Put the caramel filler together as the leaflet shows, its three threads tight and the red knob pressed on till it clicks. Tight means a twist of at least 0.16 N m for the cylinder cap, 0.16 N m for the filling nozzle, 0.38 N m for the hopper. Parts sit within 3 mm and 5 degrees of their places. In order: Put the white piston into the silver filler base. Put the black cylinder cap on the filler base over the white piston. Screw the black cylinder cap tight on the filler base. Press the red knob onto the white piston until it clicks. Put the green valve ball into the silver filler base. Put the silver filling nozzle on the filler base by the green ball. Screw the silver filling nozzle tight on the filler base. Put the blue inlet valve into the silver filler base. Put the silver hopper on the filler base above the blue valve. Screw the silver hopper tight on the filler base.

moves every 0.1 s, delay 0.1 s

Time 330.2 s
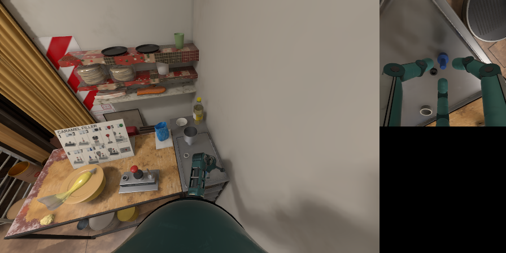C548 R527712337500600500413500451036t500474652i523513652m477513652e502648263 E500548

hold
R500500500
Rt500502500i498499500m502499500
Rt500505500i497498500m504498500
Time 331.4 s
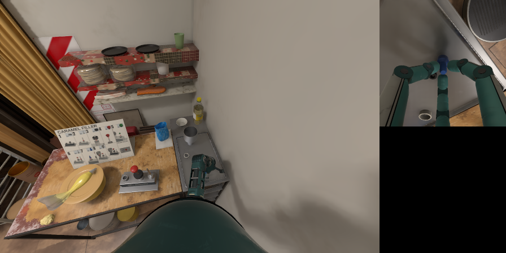C548 R527713337500600500413500451014t500486652i514508652m486508652e502648263 E500548

Rt500505500i496498500m504498500
Rt500499500i501500500m504497500
Rm504497500
Rm505497500
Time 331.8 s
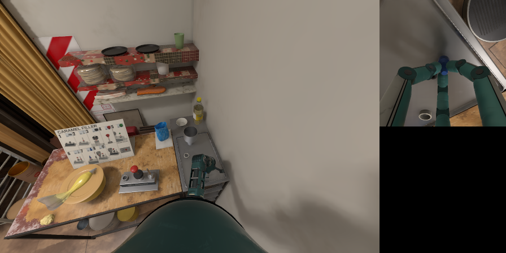C548 R527713337500600500413500451010t500487653i514508653m490506653e502648263 E500548

Rt500505499i495497498m504498498
Rt500509496i489494495m507496494
Rt500510496i488493494m508495494
R500499500t500509495i487493493m510494493
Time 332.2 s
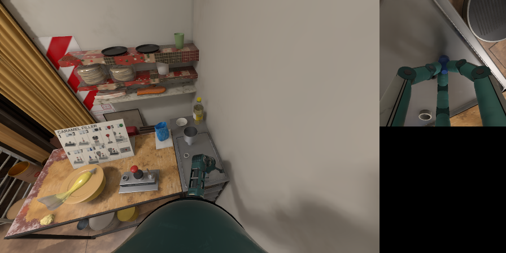C548 R527713337500600500413500451007t500489652i514508652m493504651e502648263 E500548

R500491499m509495494
R498482499
R493480500500498500500m509495495
R489483500500497500500
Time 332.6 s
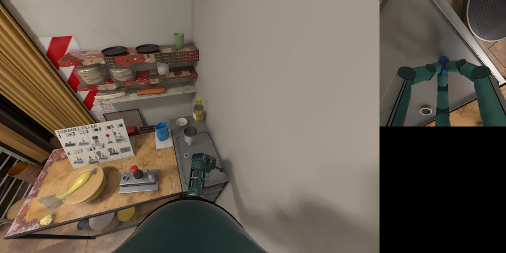C548 R525706337500600500414500449006t500489652i514508652m493504651e502648262 E500548

R491491500
hold
R500500500
hold
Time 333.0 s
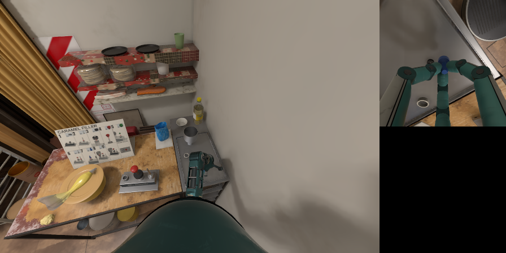C548 R524704337500600500414500449006t500489652i514508652m493504651e501648262 E500548

hold
Rt500509496i486493493m508496495
R493495501500498500500
R481488503500496500500
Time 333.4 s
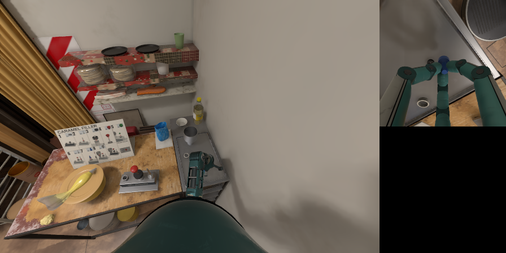C548 R523703337500600500415500448006t500489652i513508652m493504651e501648262 E500548

R467483503500493500500
R456482503500491500500i486494493m508496495
R451482503500490500500t500510495i485493492m509496495
R450480503500489500500t500511494i484492491m510495494
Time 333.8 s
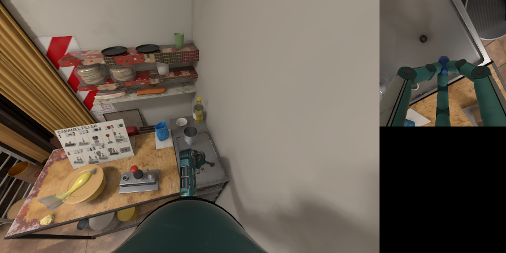C548 R505696339500600501422501437006t500490652i513508652m493504651e497648262 E500548

R450480503499489500500t500512494i482491490m512494493
R449480504499489501500t500513493i481491489m513494492
R449479506500489501500i481491489m512494492
R450479506500489501500i481491489m512494492
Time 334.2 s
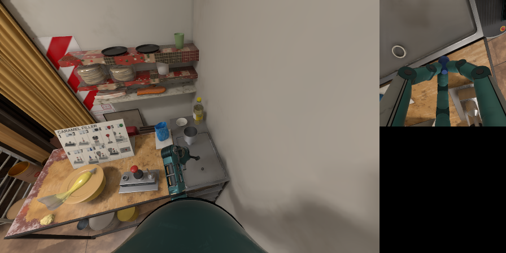C548 R483687340501600501434501425005t500490652i513508652m493504651e491647267 E500548

R450480504499489501500i481491489m512494493
R451481502499489500500i481491489m512495493
R451481502500489500500t500509496i486494493m507498497
R450482503500489501500i485494493m507498497
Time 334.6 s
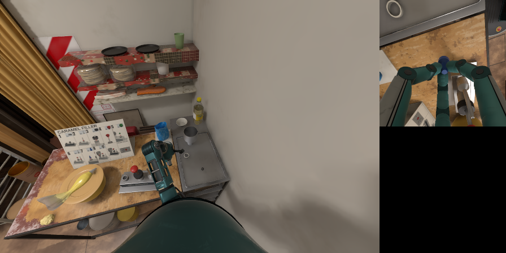C548 R461678342501600500447501415006t500490652i513508652m493504651e482643273 E500548

R449483503500489501500i485494492m507498496
R449484503500489500500t500509495i485494492m508497496
R449485501499489500500i485494492m508497496
R448485498499489500500i485495492m508498496
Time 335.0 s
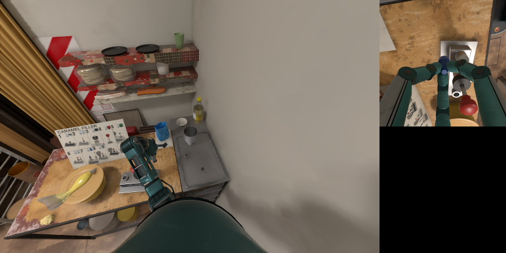C548 R439671343501600500462500407006t500490652i513508652m493504651e470637279 E500548

R448486496500490500500i485495492m508498496
R449487495500490500500i485495492m508498496
R450492491500489500500t500510495i484494492m508497496
R452499486500487500500t500509495i485495492m508498496
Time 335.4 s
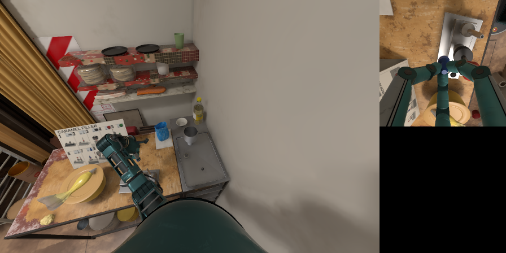C548 R416666340502600499478500403006t500490652i513508652m493504651e457629281 E500548

R457510480500486501500i485495492m508498496
R463522474500485502500t500511494i483494491m509497495
R473533472500486502500t500512494i481493490m511496494
R483541473500488502500t500513493i480493489m512495493
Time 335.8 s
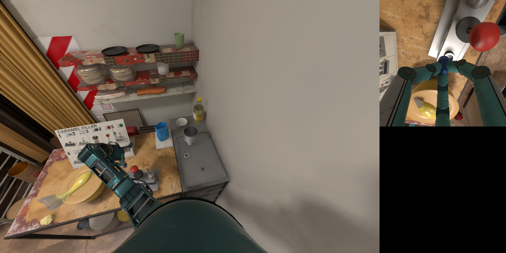C548 R400675330502600500499500400006t500490652i513508652m493504651e452629276 E500548

R491540479500491502500i480493489m512496494
R497533488i480493489m512496494
R500522496501499501500i480493489m512496494
R501510499t500511494i482494490m509497495
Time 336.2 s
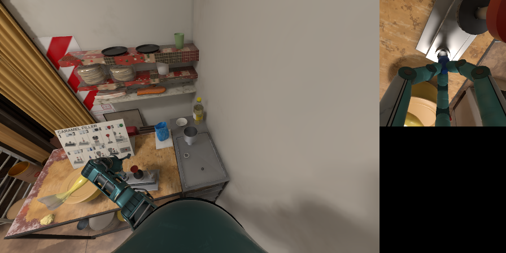C548 R397689324500600500508500400005t500490652i513508652m493504651e454632271 E500548

Rt500509495i484495492m507498496
Ri484495492m507498496
Ri484495492m508498496
Ri484495492m508498496
R500500501i484495492m508498496
R499503502i484495492m508498496
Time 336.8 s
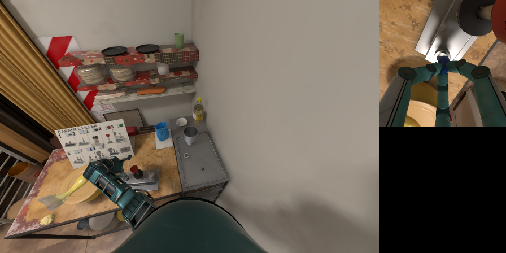C548 R397690324500600501508501400006t500490652i513508652m493504651e455633271 E500548

R497505502i484495492m508497496
R498505501i484496492m508497496
R499504501i484496492m508497496
R499504501i484496492m508497496
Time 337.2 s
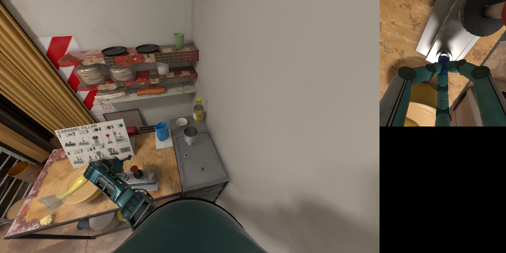C548 R396692324500600500508500400006t500490652i513508652m493504651e454632272 E500548

R499503501i484496492m508497496
R500502500i484496492m508497496
Ri484496492m508497496
Ri484496492m508497496
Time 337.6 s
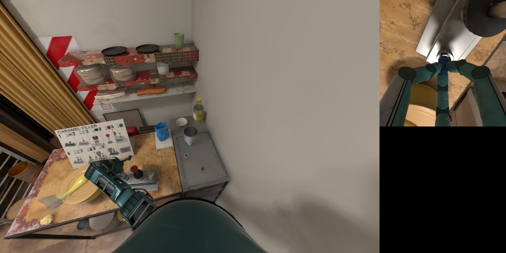C548 R396693325500600501508501400006t500490652i513508652m493504651e453631272 E500548

R500500500i484496492m508497496
R500500500500501500500i484496492m508497496
R500500501500507500500i484496492m508497496
R500501501500514500500i484496492m508497496
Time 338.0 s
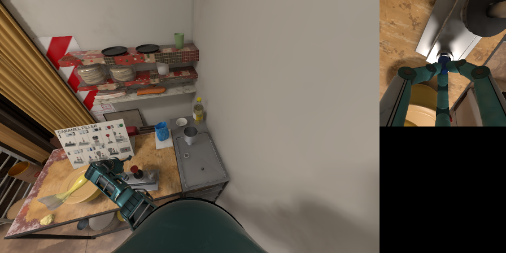C548 R396693325500600501503501400006t500490652i513508652m493504651e453631272 E500548

R500501500500517500500i484496492m508497496
R501501500500518500500i484496492m508497496
R501502500500518500500t499509496i484496492m508497496
R501502499499516500500t499509496i484496492m508497496
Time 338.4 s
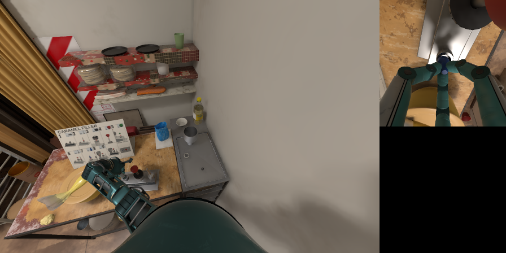C548 R396693325500600501480501402006t500490652i513508652m493504651e449627274 E500548

R501502499499503499500t499510495i482495491m510497495
R501501500500489499500t499511494i480494489m511496494
R501501500500483500500t499513493i479493488m512495493
R501502500500481500500t499513493i479493488m512496493
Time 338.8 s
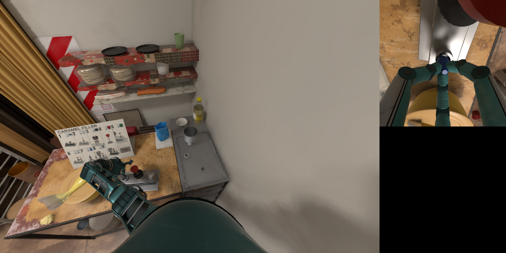C548 R396693325500600501481501402005t500490652i513508652m493504651e450628273 E500548

R500501499500481500500t499512493i479493488m512496493
R500501499500484500500t499512493i479493488m512496493
R500501501500496500500t499512493i478493488m512496494
R500500502500510500500t499508496i484495492m508498496
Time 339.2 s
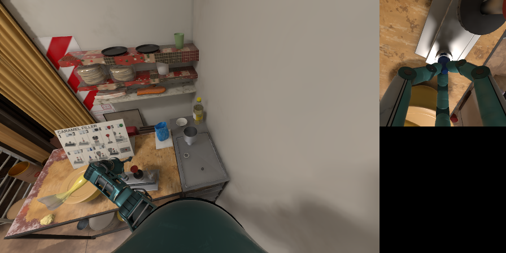C548 R396693324500600500504500400005t500490652i513508652m493504651e453631272 E500548

R500500501500517500500t499508496i484495492m508498496
R500500501500518500500t499508496i484495492m508498496
R500499501500518500500t499509496i484495492m508497496
R500499501500513500500t499509495i484495492m508497496
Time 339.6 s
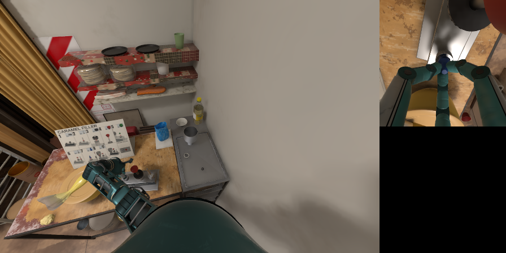C548 R396693325500600500476500403006t500490652i513508652m493504651e448627274 E500548

R499499500500487500500t499509495i484495492m508497496
R498499500500468500500t499509495i484495492m508497496
R500500500500494500500t499510495i483495491m509497495
R500500500500527501500t499511494i482494490m511496494
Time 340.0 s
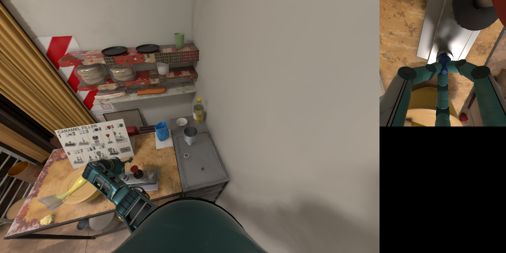C548 R396693325500600500497500400006t500490652i513508652m493504651e450629273 E500548

R499499500501520500500t499512493i480494489m512496493
R499500500501496499500t499513493i479493489m513495493
R500501500500484500500t499511494i481494490m510497494
R501501499500482500500t499509496i483495492m509497496
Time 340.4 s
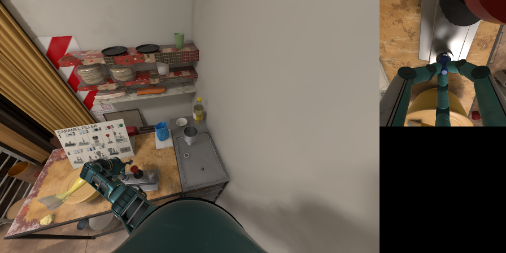C548 R396693325500600501482501402005t500490652i513508652m493504651e450628273 E500548

R501501499500482500500t499511495i482494491m510497495
R500501500500487500500t499510495i483495492m509497496
R500500500499512500500t499509495i484496492m508497495
R501501500500532500500t499509495i484495492m509497495
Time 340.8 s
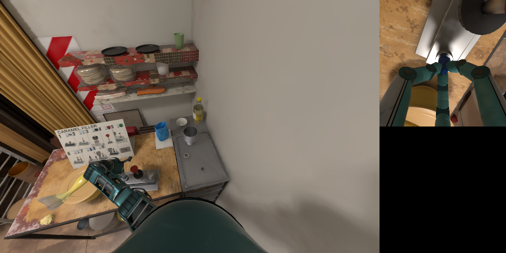C548 R396693325500600500500500400006t500490652i513508652m493504652e451629273 E500548

R500500500500506501500t499510495i483495492m509497495
R500501500500471500500t499511494i481494490m511497494
R502500500501472500500t499512493i480493489m512496493
R501499501t499513493i479493488m513496493
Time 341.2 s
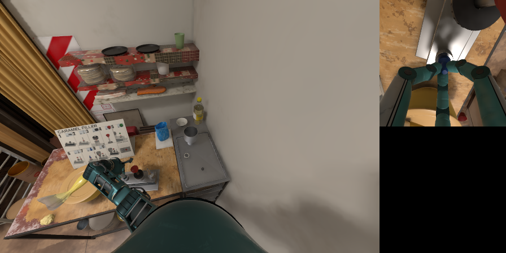C548 R396694325500600501507500400005t500490652i513508652m493504651e453631272 E500548

Rt499511494i481494490m510497494
Rt499509495i484495492m508498496
Rt499509495i484495492m508497496
R500500500t499509495i484495492m508497496
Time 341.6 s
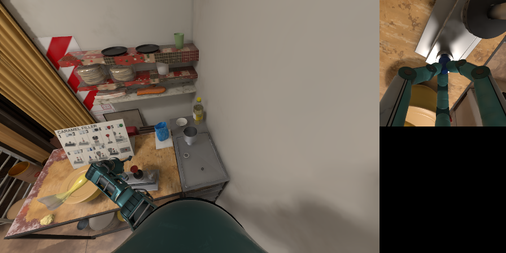C548 R396694325500600501508501400006t500490652i513508652m493504651e454631272 E500548

R501500499t499509495i484495492m509497495
Rt499509495i484495492m509497495
Rt499509495i484495492m509497495
Rt499509495i484495492m508497495
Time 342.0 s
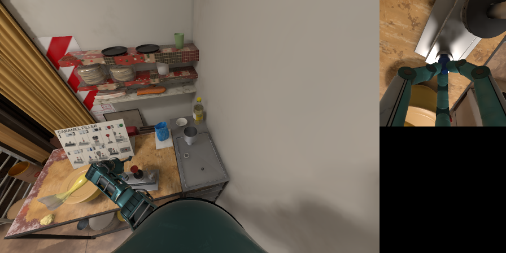C548 R396694324500600501508501400006t500490652i513508652m493504651e453632272 E500548

Rt499509495i484495492m508497495
Rt499509495i484495492m508497496
R501502499t499509495i484495492m508497496
R501506499t499509495i484495492m508497496
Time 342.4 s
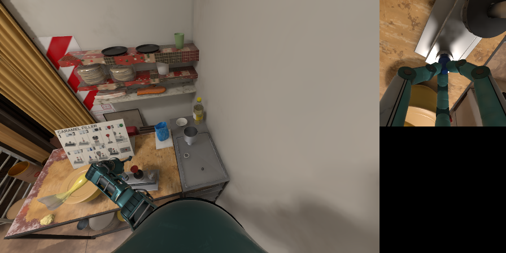C548 R396694324500600501508501400006t500490652i513508652m493504651e454632272 E500548

R501508499t499509496i484495492m509497496
R500508499t499509496i484495492m509497496
R500506499t500505498i492498497m504499498
R500503499t500500499i499500500m500500499
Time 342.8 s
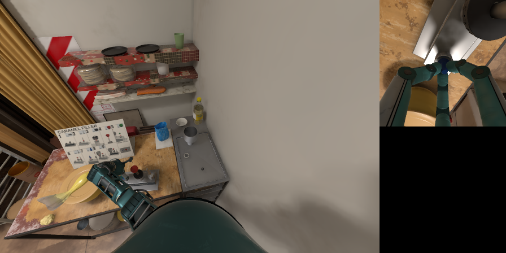C548 R396697324500600501508501400006t500490652i513508652m493504652e454632271 E500548

Rt500499500i501500500m499501500
Rt500498500i501501500m499501500
Rt500498500i501501499m498501500
Rt500497499i502501499m497502499
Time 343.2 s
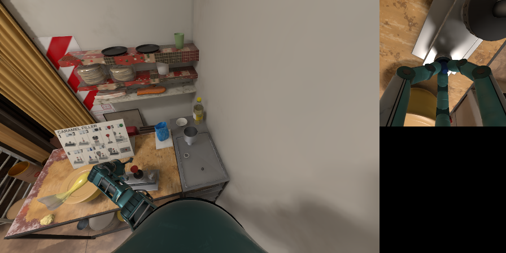C548 R396698324500600501508501400011t500487652i516509653m491505651e454632271 E500548

Rt500493500i505503500m492505501
Rt500493500m492505501
Ri502501500m493504501
Ri499500500
